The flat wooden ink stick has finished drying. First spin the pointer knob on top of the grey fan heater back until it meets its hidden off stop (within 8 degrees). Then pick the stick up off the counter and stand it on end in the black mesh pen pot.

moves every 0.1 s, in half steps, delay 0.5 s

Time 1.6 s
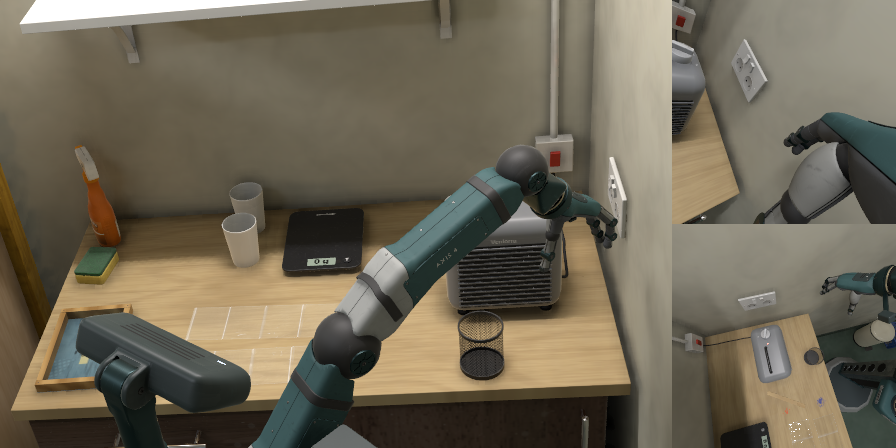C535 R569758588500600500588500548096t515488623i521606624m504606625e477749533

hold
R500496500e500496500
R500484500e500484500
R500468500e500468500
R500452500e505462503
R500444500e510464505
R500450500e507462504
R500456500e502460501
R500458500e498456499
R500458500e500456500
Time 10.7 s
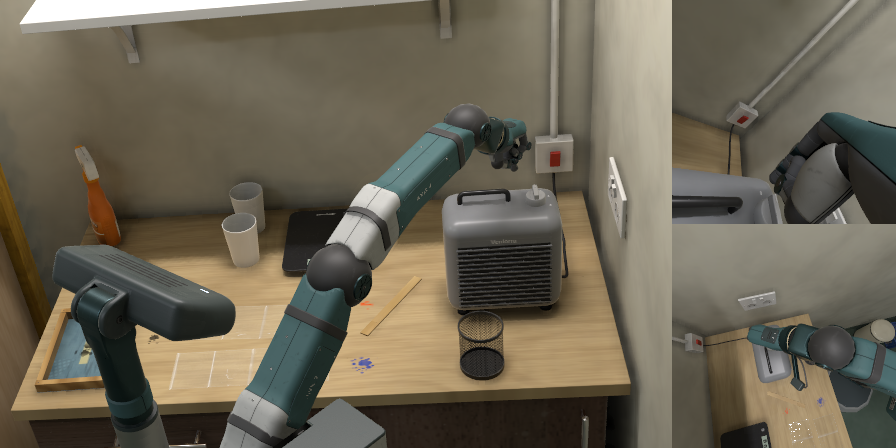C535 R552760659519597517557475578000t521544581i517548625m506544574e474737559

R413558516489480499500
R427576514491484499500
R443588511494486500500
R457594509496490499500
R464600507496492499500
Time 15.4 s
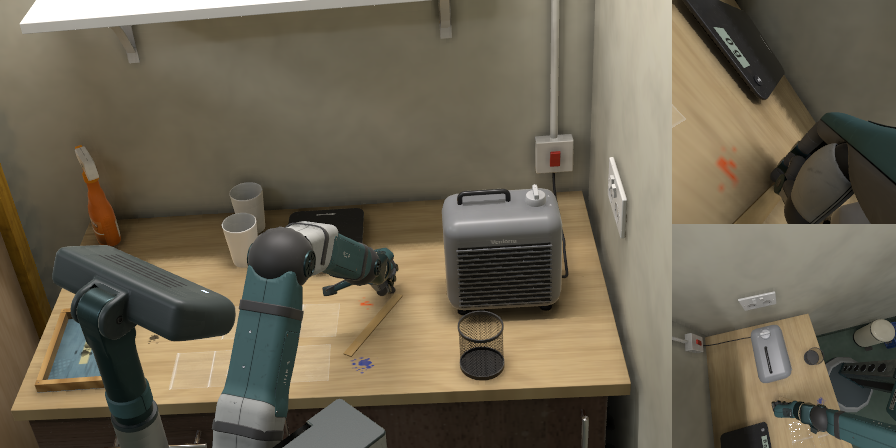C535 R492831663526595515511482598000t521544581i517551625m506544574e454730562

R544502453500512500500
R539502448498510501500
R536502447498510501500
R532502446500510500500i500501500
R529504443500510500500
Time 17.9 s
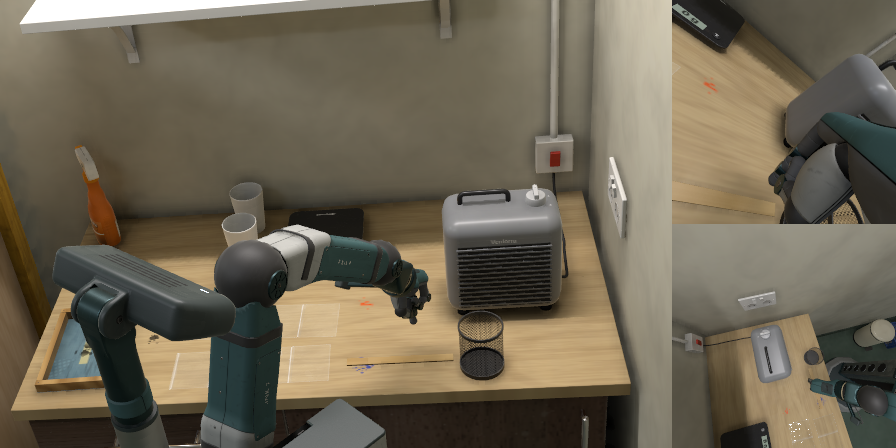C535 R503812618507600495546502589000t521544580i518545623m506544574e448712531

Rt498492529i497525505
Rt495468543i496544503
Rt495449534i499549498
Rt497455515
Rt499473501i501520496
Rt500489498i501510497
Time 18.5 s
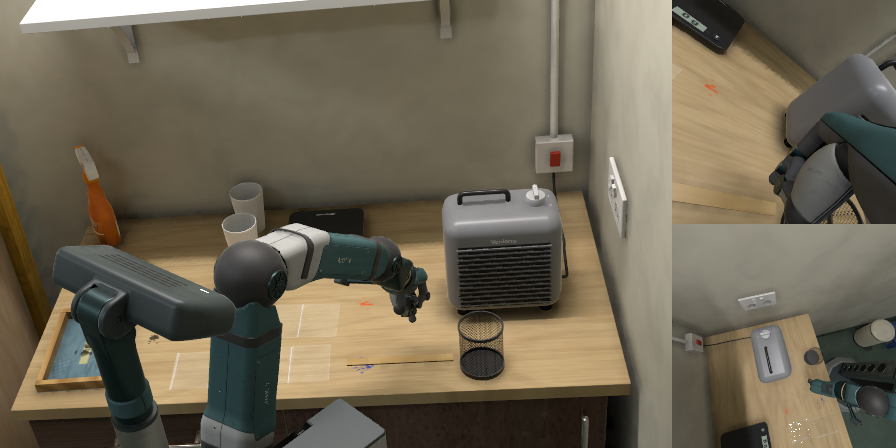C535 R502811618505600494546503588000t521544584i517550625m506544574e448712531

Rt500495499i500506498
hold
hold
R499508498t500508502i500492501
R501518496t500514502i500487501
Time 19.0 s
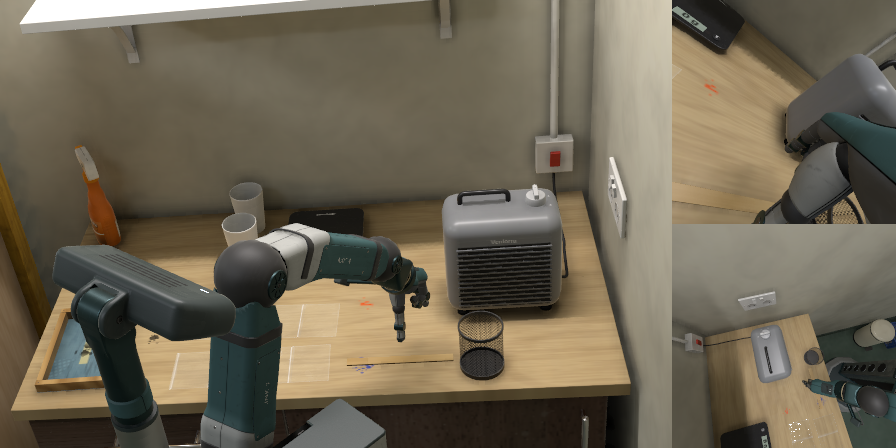C535 R502811618505600494546503588067t515491624i515601625m506544574e448712531

R503528495500502500500t500513501
R504534493t500509500i500495498
R501538491i500493488
R501536491500502500500t500502497i501489483
R504536493t500506492i501491484
R504538493t500511484i501491492
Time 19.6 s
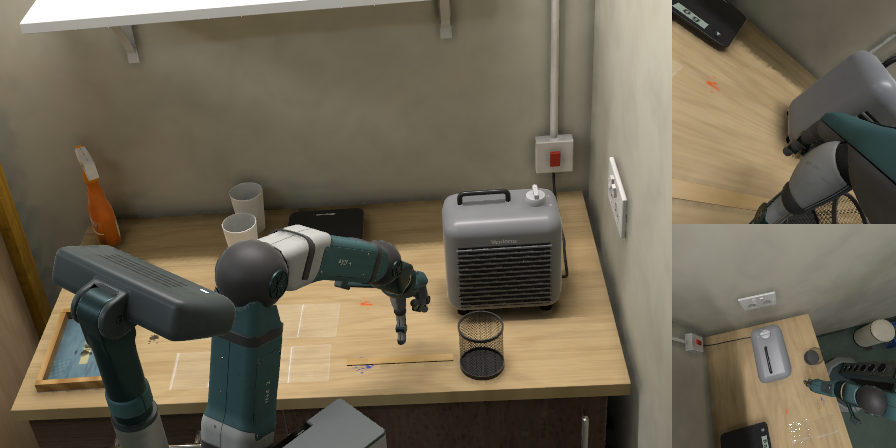C535 R502813618505600494547503588056t515497625i515591627m506544574e448712531

R502534493t500510484i501492498
R502532493t500510489i500495500
R501530496t501508497i500499500
R501528498t500501499i500496499m500500499
R500526500t500501500i500499500m500500501
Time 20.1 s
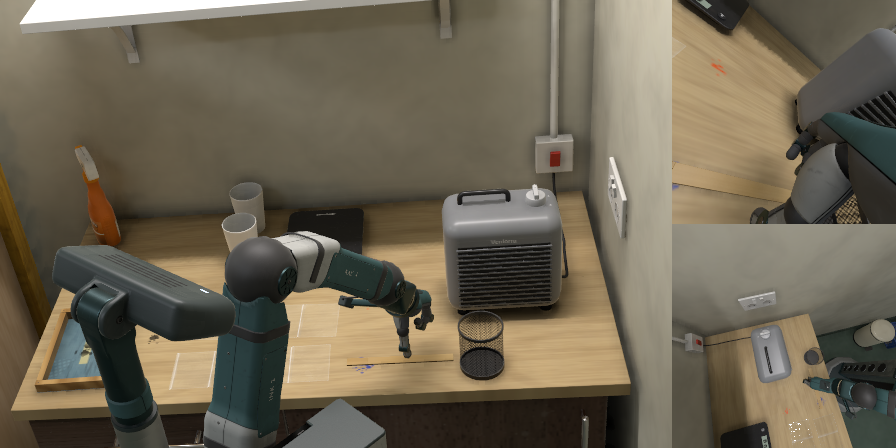C535 R503823616505600494548503588037t516508620i516577608m506544574e451714535

R499524498t500502499m500500501
R499520498t501504499
R500518500t500501500i500499500
R500510500t500502499i500497499m500500498
Rt500500501i500499500m500500499
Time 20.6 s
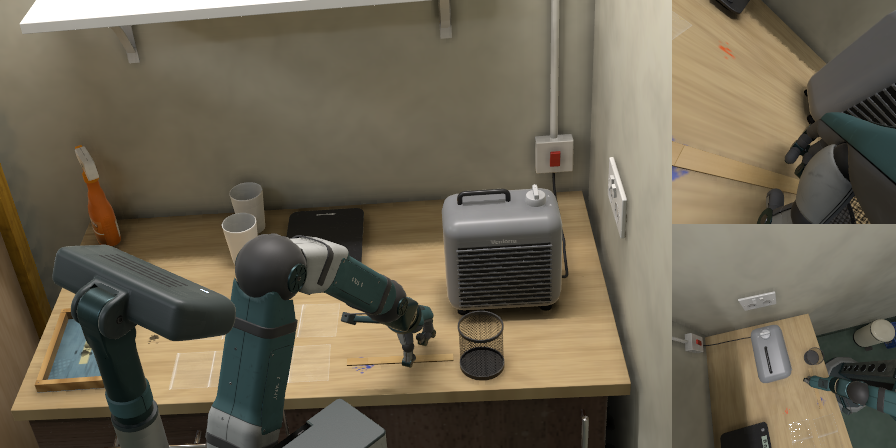C535 R503831615505600493548503588022t516520607i517569607m506544574e454716538

Rt501505500i501496501
Rm500500501
Rt501504500i501496501
Rt500503500i500495500
Ri500495500
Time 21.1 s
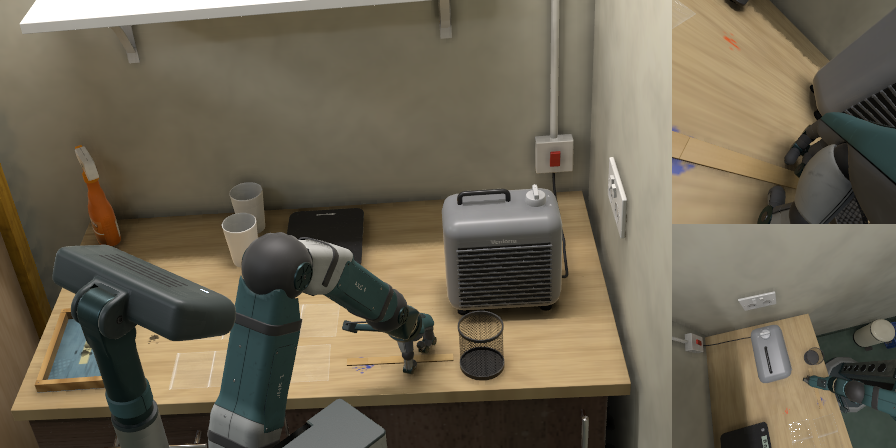C535 R503835615505600494548503588018t517523606i517569607m506544574e456717541

Rt500503500i500495500
Rt500497500i500495501
Rt500499499i500500501
Rt500503499i500498499m500500499
Rt501506498i501497498m500500497
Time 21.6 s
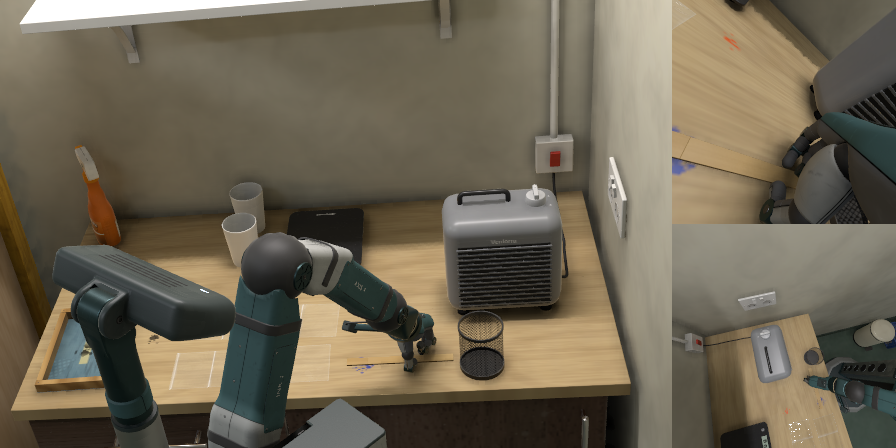C535 R503835614505600494548503588010t517529607i518563607m506544574e456717541

Rt501506498i501495497
Ri501495498m500500497
Rm500500497
Rm500500497
Rm500500497
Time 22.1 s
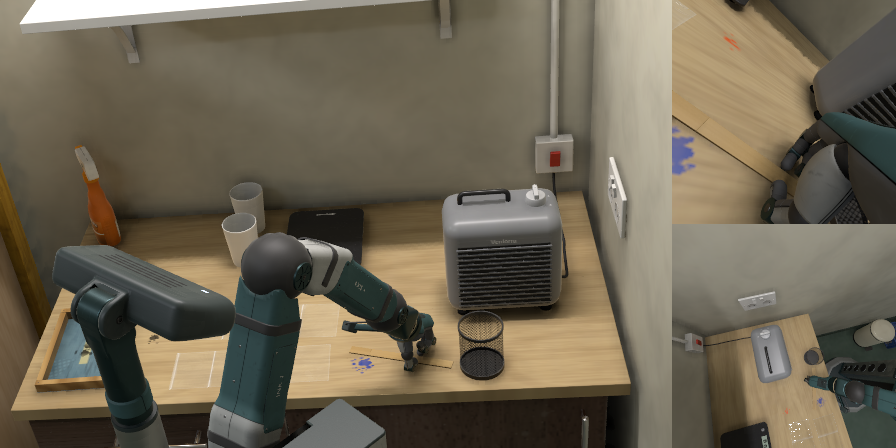C535 R503835614505600494548503588007t517530606i518559607m506544574e456717541

hold
R500496500m500500497
R500484500
R500466500499498498500i501494497m500500497
R500448500497492497500
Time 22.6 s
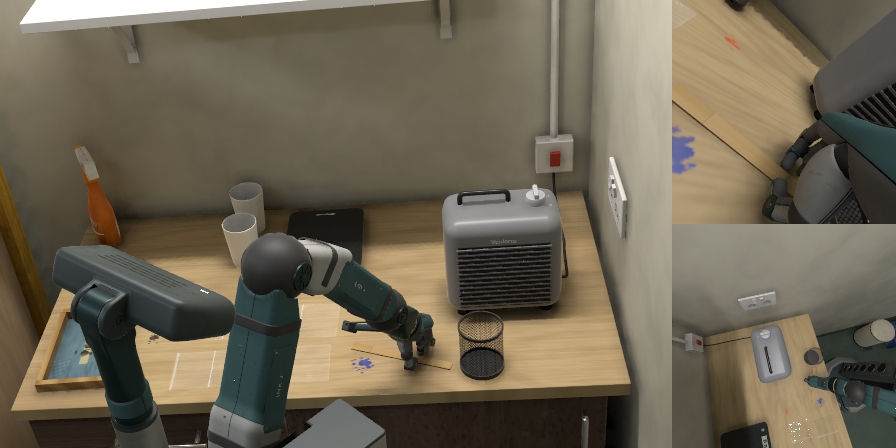C535 R503835614505600494548503588006t518531607i518560608m506544569e456717541

R498430501494486494500
R499416502493482490500t499503498m500501498
R499416502493482490500
R500428500493484492500
R500450500496490495500
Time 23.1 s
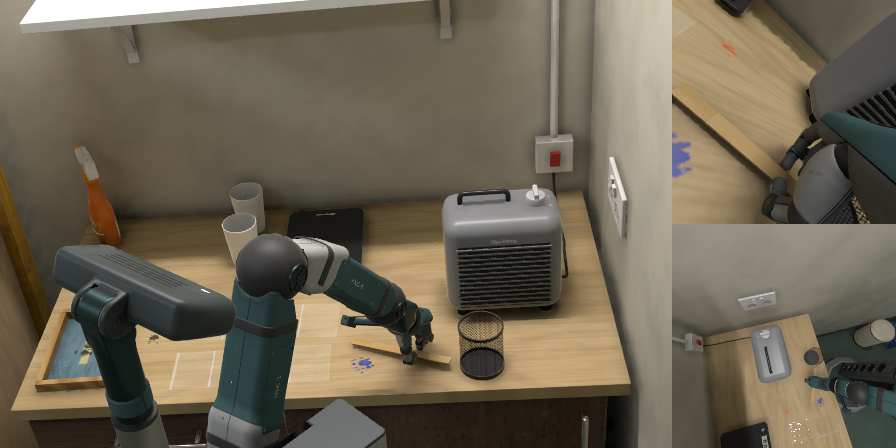C535 R503831614505600493548503588005t518532606i518560608m506544565e454716539

R501468502497494497500
R500486500498496499500
hold
hold
hold
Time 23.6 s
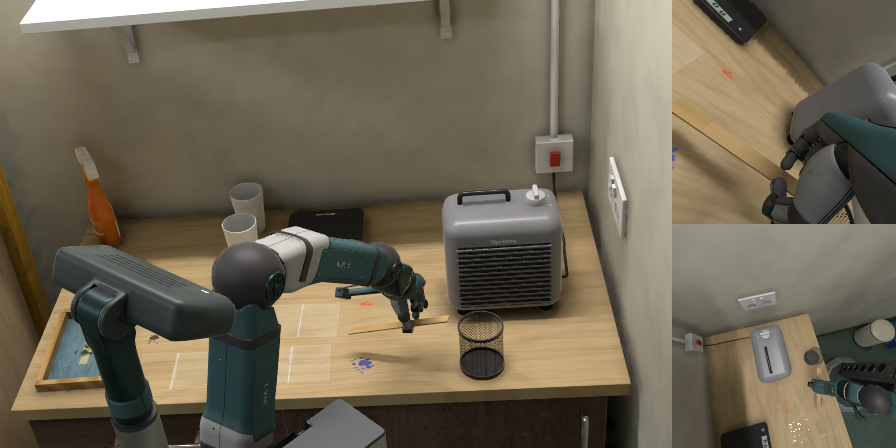C535 R503810614515598489534505594006t518532607i518560608m506545562e448712529

R502492499501498498500
R506482498502496493500
R513466496505492488500
R520450496505488482500
R527434494507484475500
R531426491506482471500
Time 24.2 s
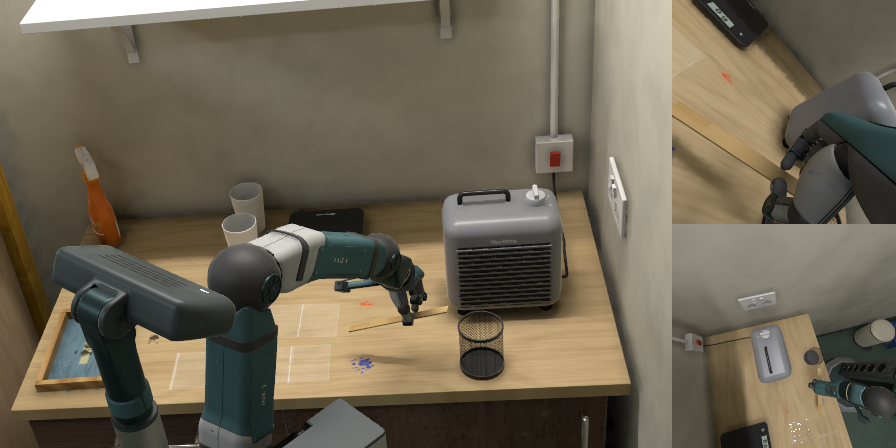C535 R503808614516598489532506595006t518532607i518560608m506545562e446711528

R532424490505482467500
R532424490505484467500
R532430490504484465500
R532438490504486465500
R532452490502488466500
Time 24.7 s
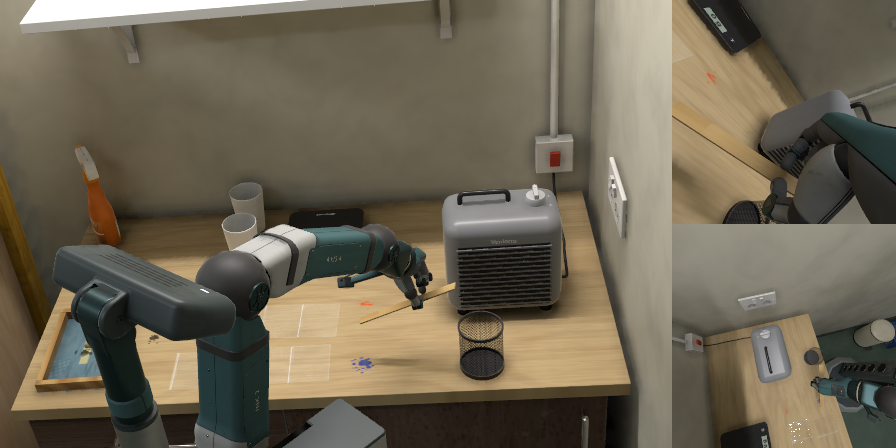C535 R509795614533594496522497597006t518532607i518560608m506545562e443710522

R532462490501488464500
R533474492501488464500
R533482492501490464500
R533492492500492465500
R532496490499492463500
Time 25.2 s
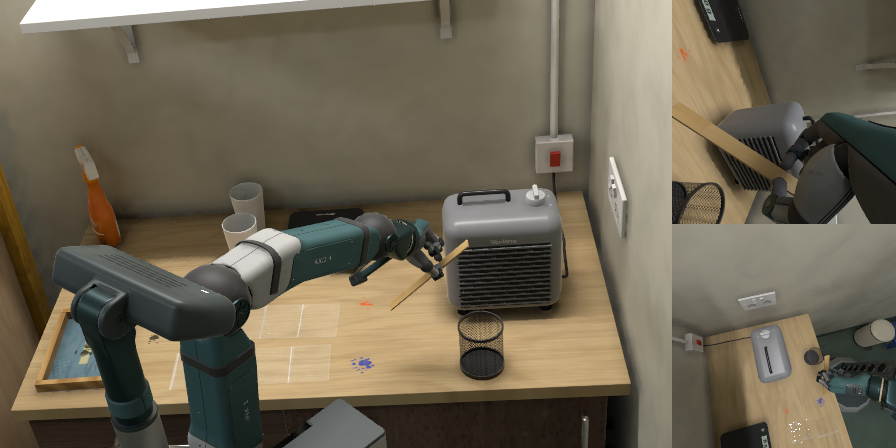C535 R518776612559580506505488599006t518532607i518560608m506545562e437708514

R533502492497494463500
R533504492497496463500
R533506492497496463500
R531504492498498465500
R524504495498500473500
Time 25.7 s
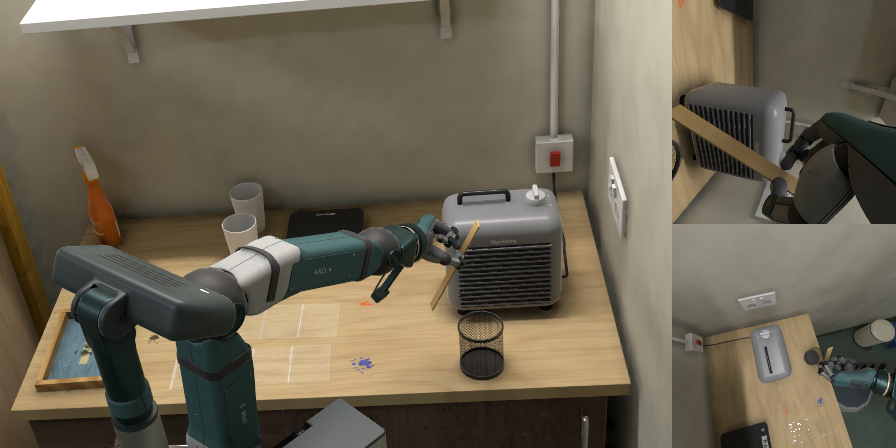C535 R527770610581557514492488599006t518532607i518560608m506545562e436708512

R516504497499500482500
R508502498
hold
hold
hold
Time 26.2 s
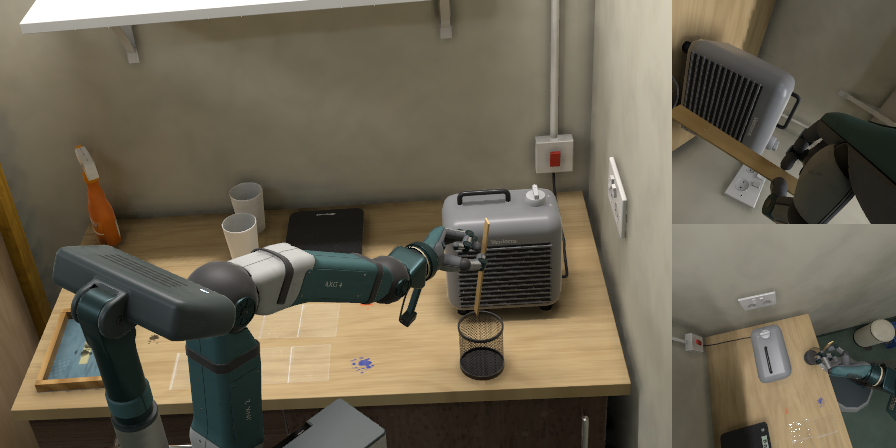C535 R536770609594529516485494599006t518532607i518560608m506545562e440709515

R498510501499500502500
R496522499
R498542501499500502500
R505560503499500502500
R511570503499502502500
R515568502
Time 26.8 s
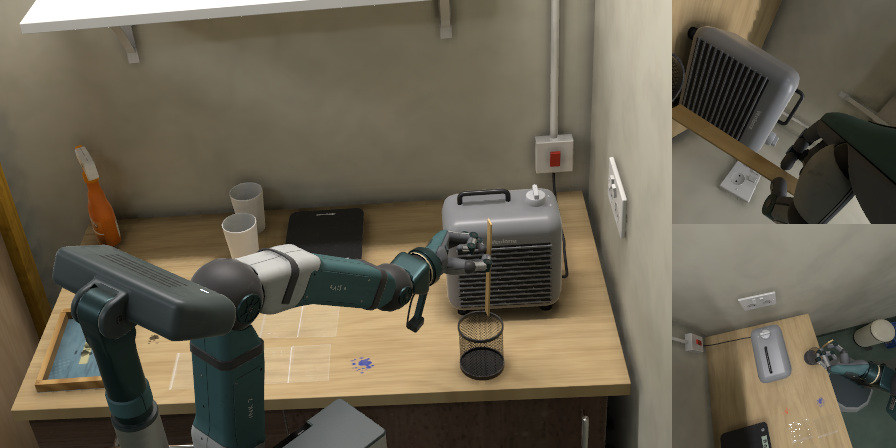C535 R538770608596524516485495599006t518532607i518560608m506545562e441709517

R513562500500502500500
R511558501
R511552501
R508542500500502500500
R506530500
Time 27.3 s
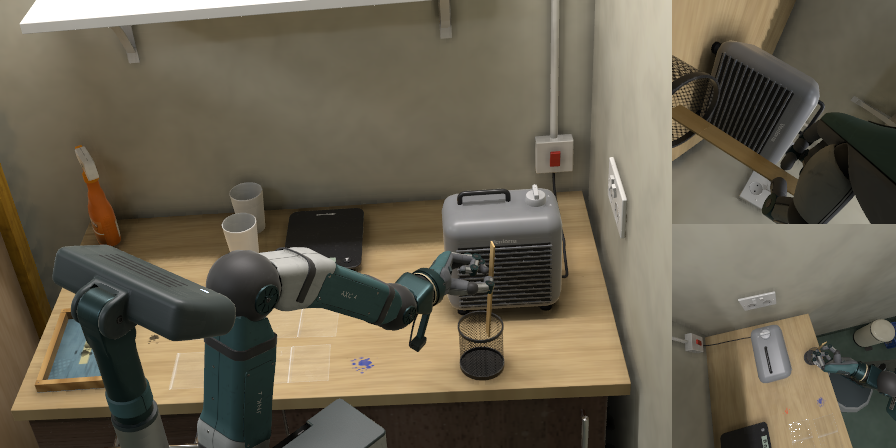C535 R539784609595526515486496599006t518532607i518560608m506545562e446710522

R502518499
R502508499t498503497
R500502500
hold
hold
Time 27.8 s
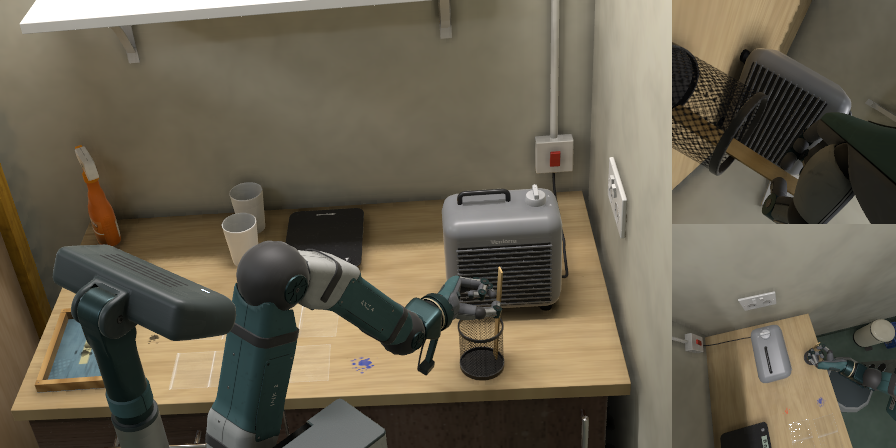C535 R541797609595526514487496599006t518532607i518560608m506545562e455714531

R500500500t500502499i501497499
Rt501500500i500499500
Rt500497501i500502500
Rt499495501i499505500
Rt499491500i499511499m500499503
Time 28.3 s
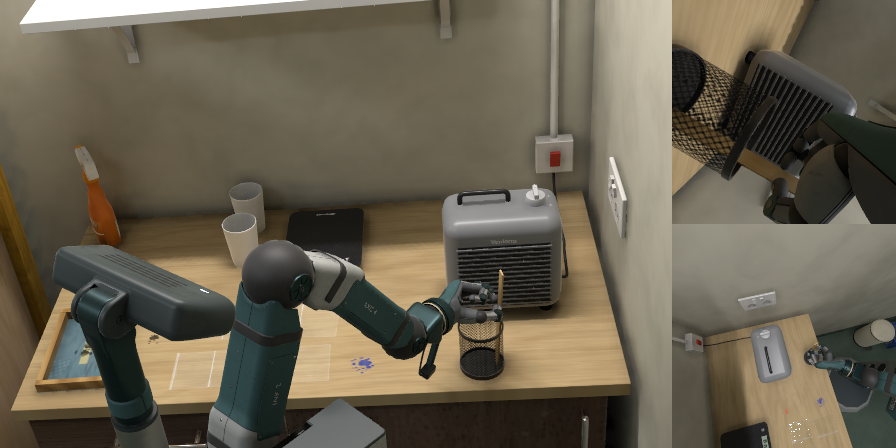C535 R542799609596526514487496599006t517532606i518560608m506545562e457715533

Rt500493500i499509499m500499507
Rm500498507
Rt500499499i499502500m500500506
Rm500500505
hold
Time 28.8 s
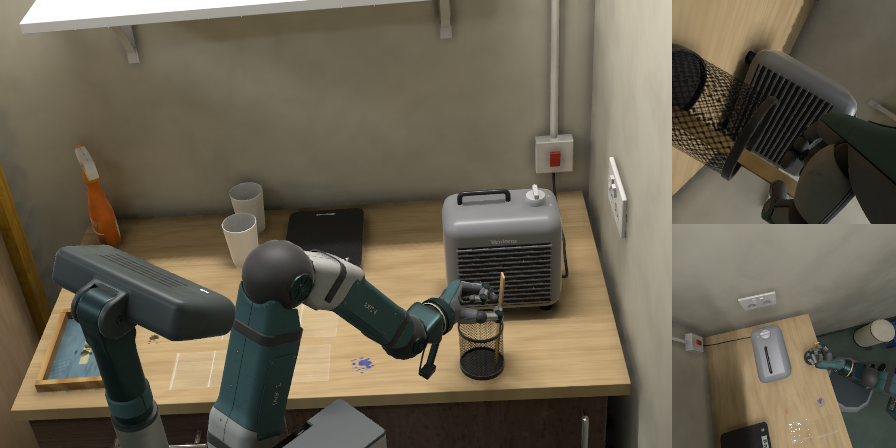C535 R542799609596526513487496599011t517528607i518564608m506545562e457715533

R494498500
R483496499500498500500m500500501
R467484495500496500500t500497500i500502500
R450468493500494500500
R436448490500492500500t499495501i499504500
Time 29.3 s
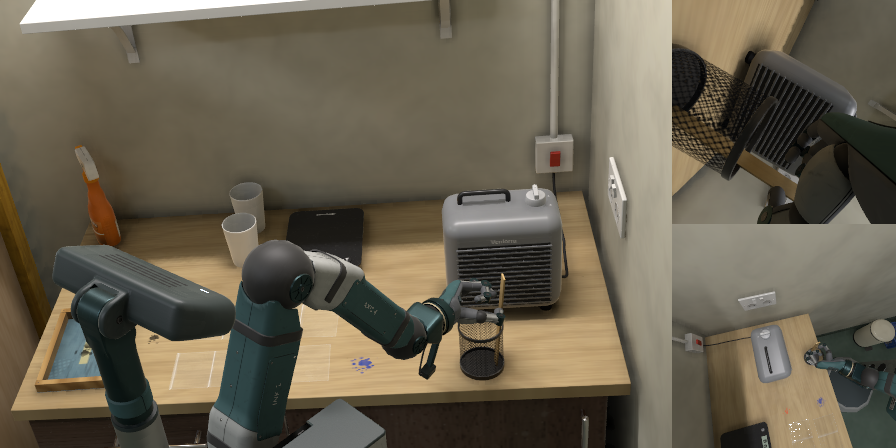C535 R542799609596526513487496599020t517523606i517572608m506543572e457715533

R430428490500490500500
R436422488500492500500t499497501i499504500
R443424490500492500500t500498500
R456440495500494500500
R470460497500496500500
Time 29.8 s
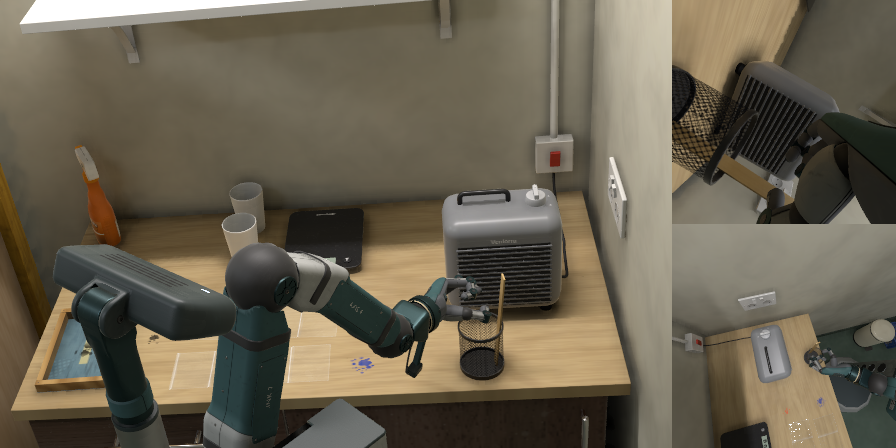C535 R533794608595526517484496599023t517520606i517573608m506543574e452712529

R483480499
hold
R498498501500500500500
R501500502
hold
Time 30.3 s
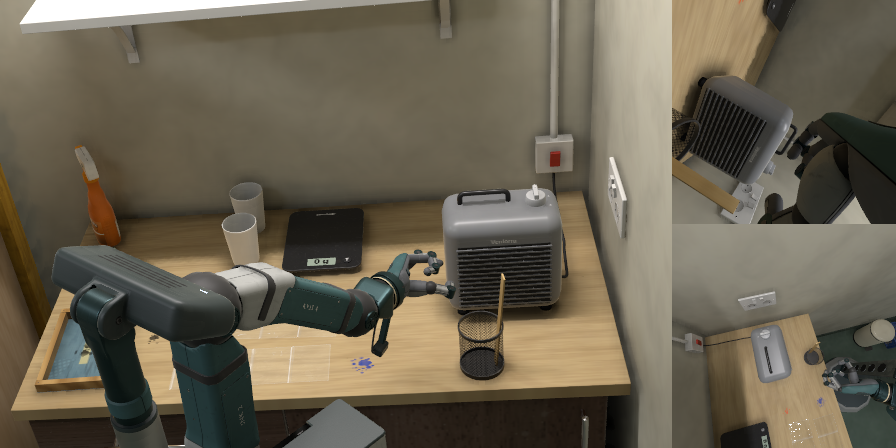C535 R519777605594526524477496597030t516516607i516578608m506543574e435708510

hold
hold
hold
hold
hold
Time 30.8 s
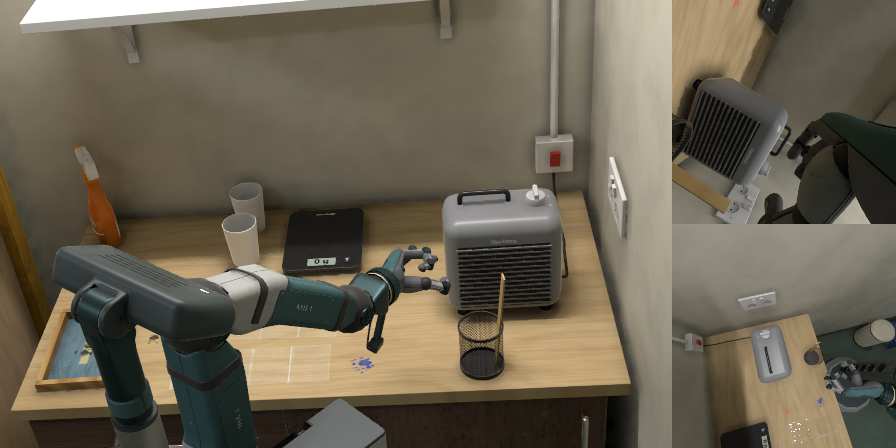C535 R517775605593526525476496597030t516516607i516578608m506543574e432708507

hold
hold
hold
hold
hold
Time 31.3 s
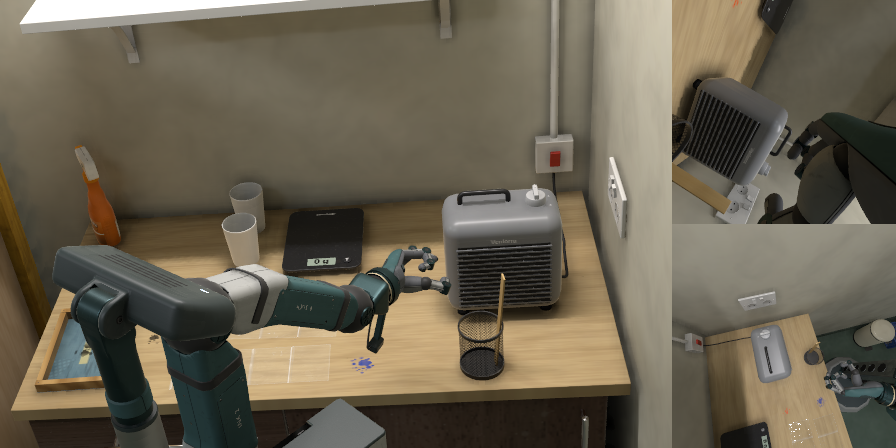C535 R517775605593526525476496597030t516516607i516578608m506543574e432708507

done
